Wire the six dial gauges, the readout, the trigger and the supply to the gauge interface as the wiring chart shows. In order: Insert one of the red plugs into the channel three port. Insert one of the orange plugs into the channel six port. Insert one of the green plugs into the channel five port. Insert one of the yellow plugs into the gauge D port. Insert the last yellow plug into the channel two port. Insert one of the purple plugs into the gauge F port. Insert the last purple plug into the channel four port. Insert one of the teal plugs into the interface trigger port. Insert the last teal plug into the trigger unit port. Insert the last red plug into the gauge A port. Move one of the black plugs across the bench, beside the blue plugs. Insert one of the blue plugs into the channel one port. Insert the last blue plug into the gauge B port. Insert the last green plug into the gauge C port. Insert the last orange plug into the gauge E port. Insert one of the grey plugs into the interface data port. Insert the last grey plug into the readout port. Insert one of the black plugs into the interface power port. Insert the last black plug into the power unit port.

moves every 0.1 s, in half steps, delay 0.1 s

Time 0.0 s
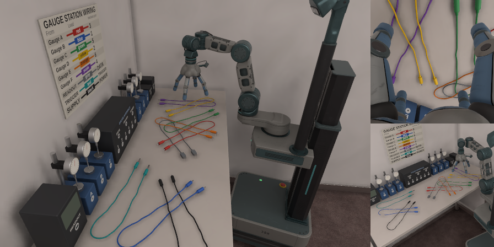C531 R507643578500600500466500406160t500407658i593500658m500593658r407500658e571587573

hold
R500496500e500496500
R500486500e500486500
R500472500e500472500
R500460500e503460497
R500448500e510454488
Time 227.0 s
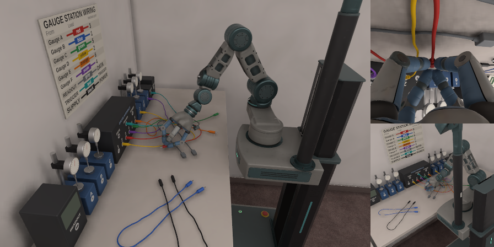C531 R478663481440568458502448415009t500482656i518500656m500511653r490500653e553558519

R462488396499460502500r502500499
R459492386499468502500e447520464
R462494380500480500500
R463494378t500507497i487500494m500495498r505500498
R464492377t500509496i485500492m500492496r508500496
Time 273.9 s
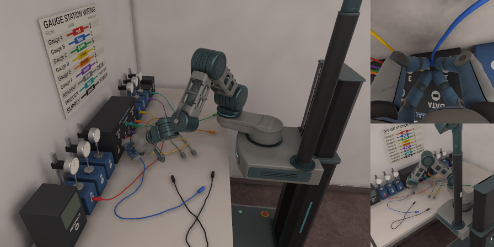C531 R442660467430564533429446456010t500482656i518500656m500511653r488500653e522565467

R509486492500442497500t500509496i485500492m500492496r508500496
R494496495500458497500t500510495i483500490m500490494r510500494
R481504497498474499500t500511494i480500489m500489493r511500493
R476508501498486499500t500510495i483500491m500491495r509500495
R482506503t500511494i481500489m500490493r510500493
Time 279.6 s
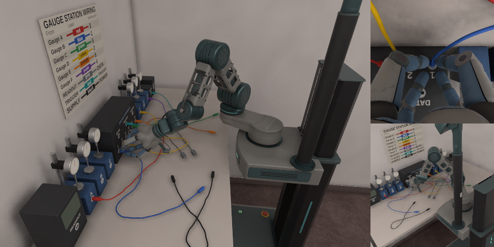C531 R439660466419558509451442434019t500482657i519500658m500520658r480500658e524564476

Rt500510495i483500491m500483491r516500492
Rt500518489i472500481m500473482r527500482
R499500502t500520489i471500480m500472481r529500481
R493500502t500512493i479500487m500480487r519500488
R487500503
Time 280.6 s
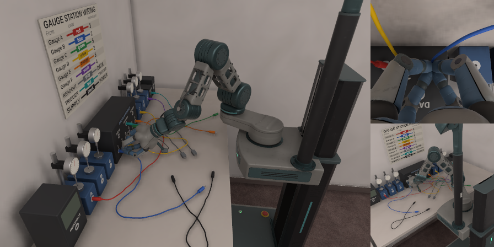C531 R437660466420560508451443434001t500489654i510500655m500509654r491500654e523564477

hold
hold
R483498504t500516490i473500481m500475482r524500482
R487498503t500505497i488500492m500489493r510500493
R493500502t500492502i506500501m500508501r492500502
R502498501t500487503i513500503m500514503r486500504
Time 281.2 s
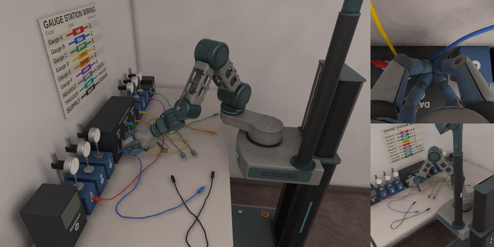C531 R437660466420560508450443434002t500489654i511500655m500510654r490500654e523563477

R510496500t500487503i513500503
R518490497i511500503r491500502
R529478493500504500500t500498501i505500501
R540470486500510497500i501500500
R552472475499524492500
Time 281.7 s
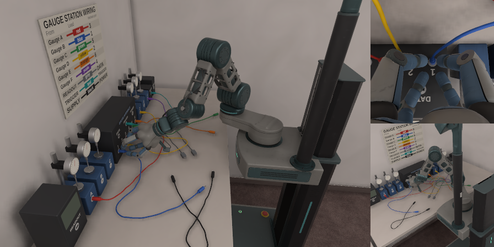C531 R442657465420559510449443436028t500476658i524500658m500523657r477500657e528560477

R561480464497540482500
R563490456487556463500
R565496453478566451500
R571500449479572462500
R574500445488572483500
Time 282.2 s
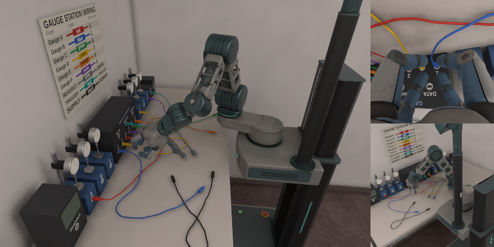C531 R459654456449580532414457472028t500476658i524500657m500523657r476500657e530558469

R576500443495572493500
R576500446498574496500
R577502447498574496500e489530429
R577502444497574497500e490532440
R577502447497572497500
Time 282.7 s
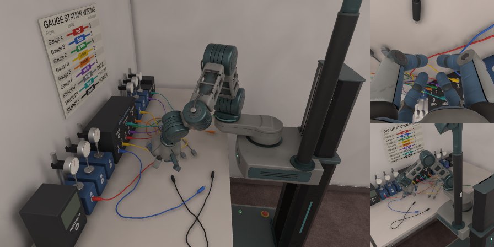C531 R478654444479584550412461528028t500476658i524500657m500523657r476500657e528562453

R577502447497572497500
R577504447496574499500
R576508449498574499500
R573516449511572493500
R569524445524568486500
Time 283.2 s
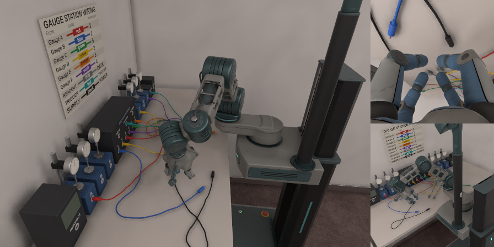C531 R502655429517585550453462580028t500476658i524500657m500523657r476500657e526574443

R555532449533556478500
R539532462533542476500
R522526479520526483500
R509518492506512492500
hold
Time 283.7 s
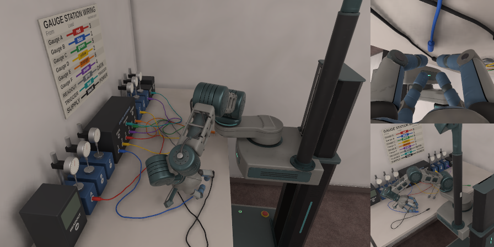C531 R514662419549567556478447582028t500476658i524500657m500523657r476500657e519586427

hold
hold
R500512500499502502500
R500524503
R500532503500502500500
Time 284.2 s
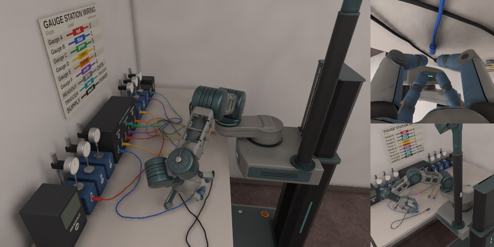C531 R514664419550567555480448583028t500476658i524500657m500523657r476500657e519589428

R499534502500504500500
R500526500
R500516500t500499500
Ri503500502
Rt500495502i505500502
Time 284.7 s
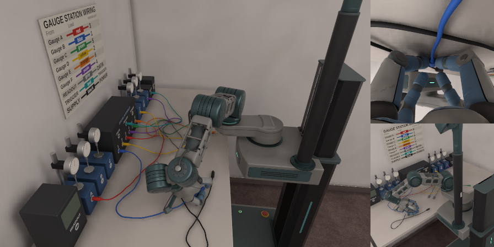C531 R514669419551567554481448583024t500480656i520500655m500523657r476500657e518594427

Rt500493503i506500503
Ri507500503
Rt500500503m500495500r506500500
Rt500499501i502500501m500497499r503500499
Rt500502499i495500498m500491496r509500496
Rt500505496i489500495m500487493r513500493
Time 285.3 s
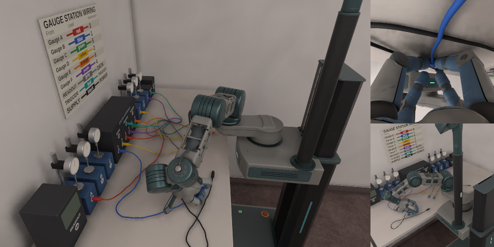C531 R514669419551567553481448583019t500482656i519500655m500520657r480500657e518594427

Rt500507496i487500494m500486492r514500492
Rt500506497m500491495r509500495
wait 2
R497504503t500510495i482500490m500490494r510500494
R497500503t500511494i481500489m500488493r512500493
R500492503i480500489
R500480503500498500500
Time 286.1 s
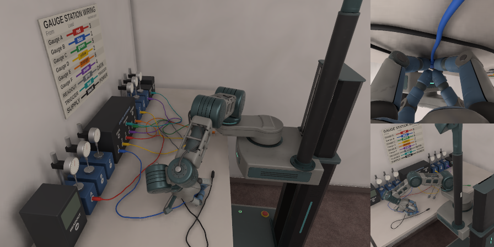C531 R514669420551567554481448583007t500483654i517500654m500510651r490500651e518594427

R500468503500490500500t500507497i488500494m500496498r504500498
R498464506500480500500t500502499i495500498m500502501r498500501
R495472509502468501500t500503499i493500497m500501501r499500501
R493482512502458501500t500503499i494500498m500501501r499500501
R493490512500450500500t500505498i491500496m500497499r502500499
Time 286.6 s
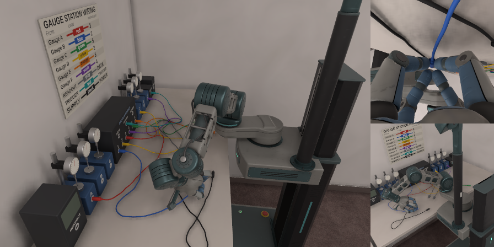C531 R512662422538567564464448577011t500481655i518500655m500512653r488500653e522580425

R494492513500442500500t500507497i488500494m500494497r505500497
R494490516502436501500t500509496i485500492m500491495r509500495
R486488520502430501500t500511494i483500490m500490493r511500493
R476490519502428501500t500512493i481500488m500488492r512500492
R467492512502428501500
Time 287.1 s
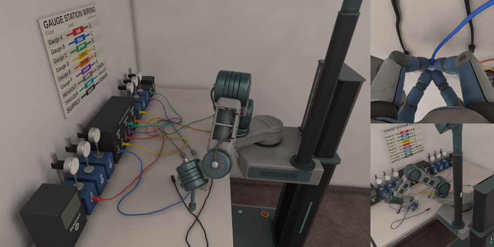C531 R507660427497568574427448545008t500483655i516500654m500509651r490500651e536569416

R461492507502428501500i481500489
R456492506502426501500
R452490504500426503500
R448490503500428503500
R441492503500430500500
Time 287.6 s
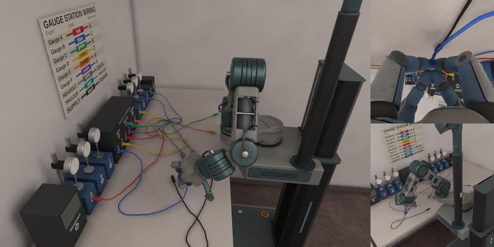C531 R494658428452567557416447491007t500482655i516500654m500509651r490500651e544561425

R427496497500434500500
R411500491500436500500
R391502485499440502500
R379504480499444502500
R372504482500454500500
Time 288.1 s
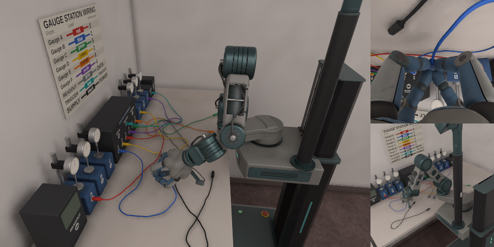C531 R468658423430567523433448447007t500482655i516500654m500509651r490500651e537558438

R372500485498466499500
R377498492497478497500
R392500496497488497500
R415504502498494499500
R441506503
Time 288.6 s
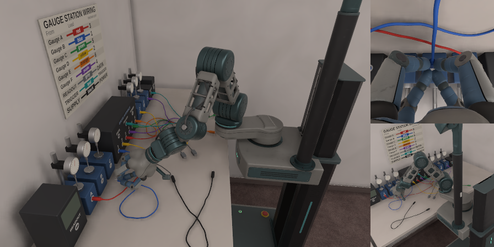C531 R439659421429569510442449437007t500482655i516500654m500509651r490500651e521563444

R463504503
R480504502i482500490m500490494r510500494
R492502501t500506497i490500495m500497498r503500498
Rt500502499i496500498m500503501r498500501
hold
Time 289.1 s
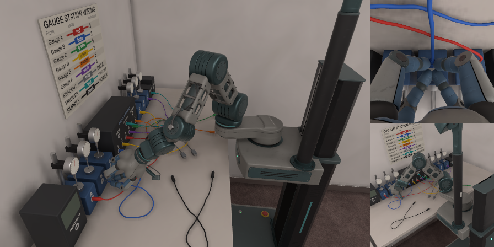C531 R434660421428569509442449436010t500482655i517500655m500511652r489500652e518564444

Rm500501501
R499500502500498500500t500504499i494500497
R496500502500496500500
R494500501500492500500
R494500501500492500500
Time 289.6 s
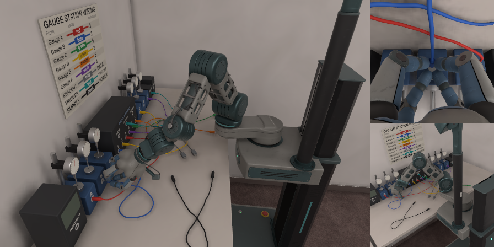C531 R433660421428569507444449435012t500481656i517500655m500512653r488500652e518564445

R493500502500494500500t500505498i493500497m500498499r502500500
R492500501
R492500501
R490500502
R489500501
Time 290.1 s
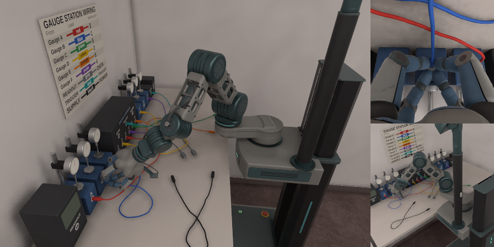C531 R432660421428569505446449433011t500481656i517500655m500512653r488500653e517564447

R487500503i492500497m500498499r502500499
R487500503t500507497i490500495m500495497r504500497
Rt500509496i487500494m500493496r507500496
Rt500505498i492500496m500495498r505500498
Rt500507497i490500495m500493497r506500497
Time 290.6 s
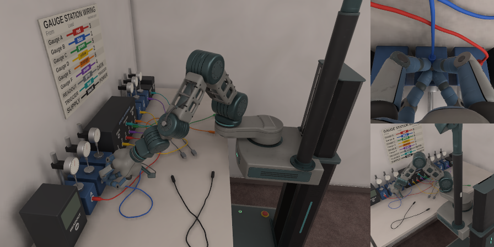C531 R430660421428569505446449433007t500484655i514500654m500511652r490500652e516565447

Rt500505498i492500496m500496498r503500498
Rr504500498
R500500500t500500499i498500499m500502501r498500501
Rt500493502i507500502m500510504r490500504
R501500498t500490503i511500504m500515505r485500505
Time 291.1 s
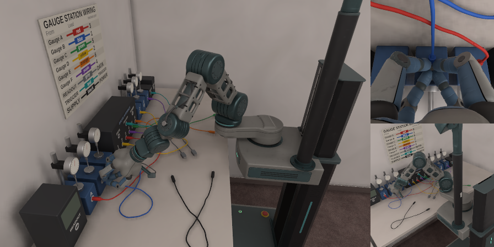C531 R430660421428569505446449433009t500484654i514500654m500512653r488500653e516565447

R503500500t500490503i512500504
hold
R504498501502502504500t500498500i503500500m500505501r493500501
R511500499501504511500i501500500m500504501r494500502
R517502496502504517500m500504501r494500502
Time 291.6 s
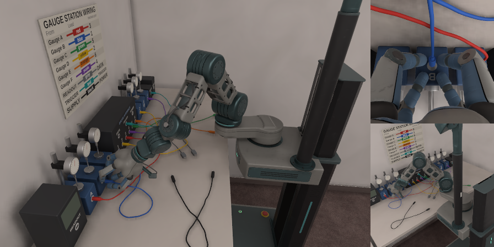C531 R431660422427568506447448433032t500474657i526500657m500525657r476500657e516565446

R518504497502504517500m500501500r498500501
R514504499501504514500r501500500
R508500499m500499500
hold
hold
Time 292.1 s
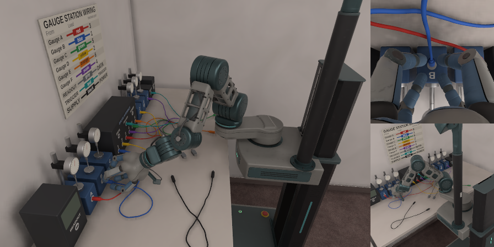C531 R434660421420559509451443434034t500474657i526500658m500527657r473500658e519567440

hold
Rt500508500i492500500m500492500r509500499
Rt500511500i488500500m500488500r513500499
Rt500512500i488500500m500488500r513500500
Rt500504498i493500497m500493497r506500497
Rt500512494i481500490m500481490r518500490
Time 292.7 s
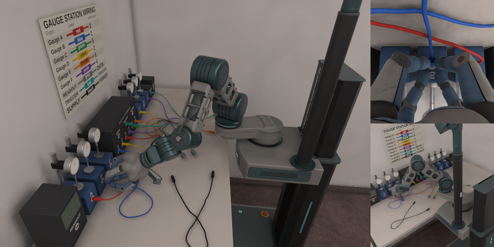C531 R434660421420559509451443434014t500484657i516500658m500517658r484500657e519567440

Rt500518490i473500483m500473483r527500483
R499500502t500514493i479500488m500482490r518500490
R493500502t500515493i478500488m500483491r516500491
R487500503t500515492i478500487m500482490r517500490
R482500506t500517491i475500485m500480487r520500488
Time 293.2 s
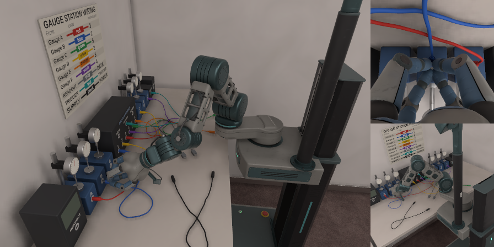C531 R434660421420559509451443434005t500485657i513500657m500509655r491500654e519567440

R482502506t500515491i476500484m500477484r523500485
R486498504t500497502i503500502m500503502r495500503
R489498504t500501500i496500498m500496498r503500499
Rt500509495i483500490m500483490r515500491
Rt500501500i498500500m500499500r501500500
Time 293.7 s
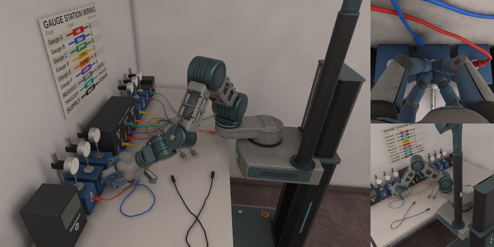C531 R430660422420559509451443434005t500487656i511500656m500511656r490500656e516568441

Rt500505497i491500495m500491495r508500495
Rt500501500i498500499m500498499r501500500
Rt500500499i498500499m500498499r501500500
Rt500496501i503500500m500503500r496500501
Rt500492501i509500501m500509501r490500501
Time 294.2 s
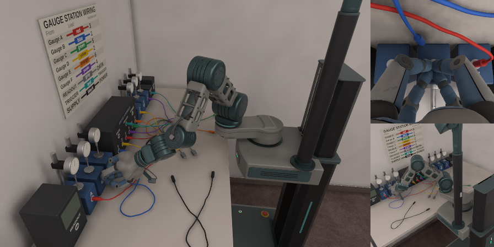C531 R430660422420559509451443434005t500487657i511500657m500512657r489500656e516568441

Rt500490501i512500501m500511501r488500501
hold
Rm500508501r492500501
Rm500507501r493500501
Rm500507502r493500502
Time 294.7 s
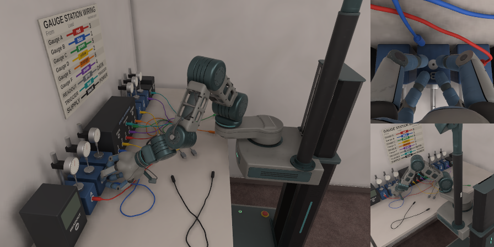C531 R430660422420559509451443434025t500476658i523500658m500520656r480500656e516568441

Rm500507502
Rr494500502
R499498502m500507502r493500502
R504494501
R510486500
R521478499m500504502r496500502
R531472497m500499501r501500501
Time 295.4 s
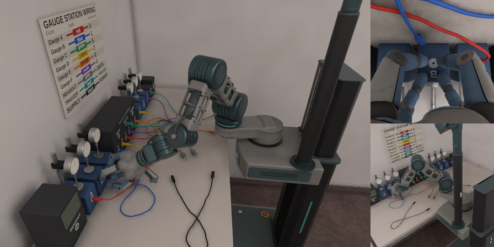C531 R431659422420559509451443434032t500476658i523500658m500527658r473500658e518567441

R538470495m500496500r504500500
R537476497m500496499r504500499
R525486498m500497499r503500499
R514496499
R506500499
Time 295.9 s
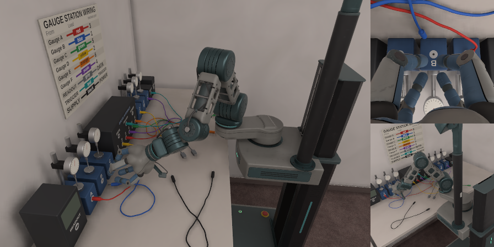C531 R440653421420559508451443434029t500476658i523500658m500525658r475500658e524562443

hold
hold
R500500500
R499504502
R495512506501496496500
R489522514499490492500
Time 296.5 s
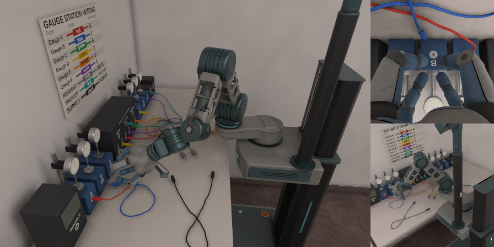C531 R440653421420559509451443434029t500476658i523500658m500524658r476500658e525562443

R480534525499486486500
R477540528498484483500
R481534523499486486500
R487524515500490490500
R495510506499494494500
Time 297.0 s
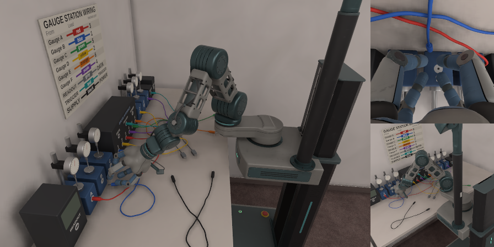C531 R436662427427568500452449429029t500476658i524500658m500524658r476500658e518562452

hold
hold
hold
R499510502
R496520502
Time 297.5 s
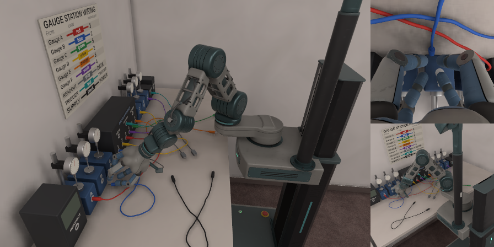C531 R435663427428569498453449428029t500476658i524500658m500524658r476500658e517563453

R495528503
R496530502
R499524502
R500514500
hold
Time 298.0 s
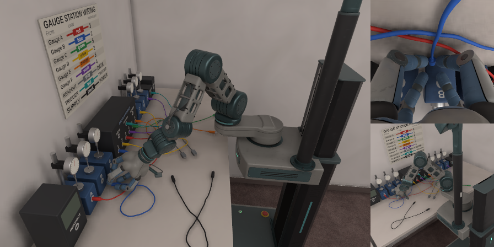C531 R434669427428569498453449428027t500478657i522500657m500524658r476500658e514566450

R500510500i503500501
Rt500497501
Rt500496502i504500502
Rt500497502i497500502m500493500r507500500
Rt500499501i499500500m500496499r504500499
Rt500504498i492500496m500490495r510500495
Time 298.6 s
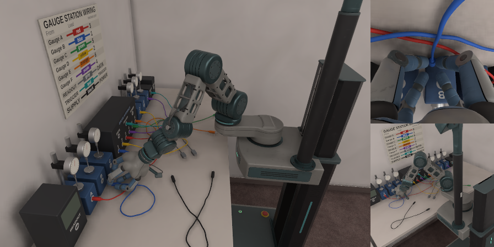C531 R434669427428569498453449428022t500479656i519500657m500520658r480500658e514566450

Rt500510496i485500492m500484492r516500492
Rt500511496i483500492m500484492r516500492
hold
Rm500493496r507500496
Rm500493496r507500496
hold
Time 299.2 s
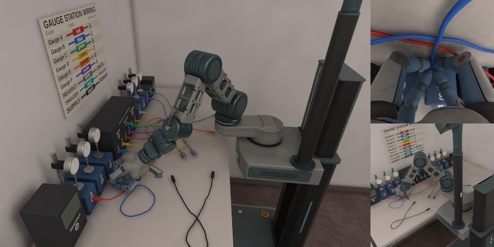C531 R434669427428569498453449428009t500482656i517500656m500510653r490500652e514566450

Rt500511494i482500490m500490494r510500494
R501502498t500514493i477500487m500485492r514500492
R501498498i477500486m500485491r515500491
R508492496499502502500t500514493i477500486
R516486493500506503500t500510495i484500491m500492495r508500495
R526484488500512503500t500505498i491500496m500499500r501500500
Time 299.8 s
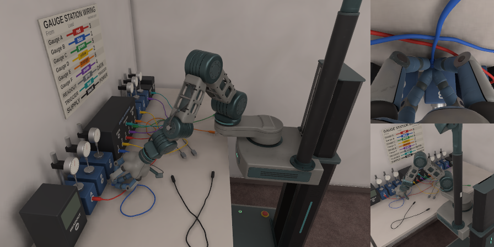C531 R436668427427569499452449429008t500482656i517500656m500509653r491500652e516565449

R531486481499516504500t500506498i489500495m500497499r503500499
R528488485501514506500
R522492489502510504500t500509496i486500493m500493496r507500496
R509496495t500507497i490500495m500496498r504500498
hold
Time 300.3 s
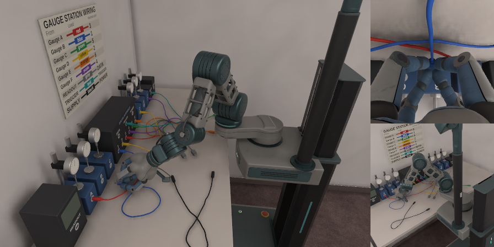C531 R442665424426566507447447434010t500481657i517500656m500510653r490500653e520565442

R500500500
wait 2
R495494496
R491488492
R482480488
R475476487500502497500
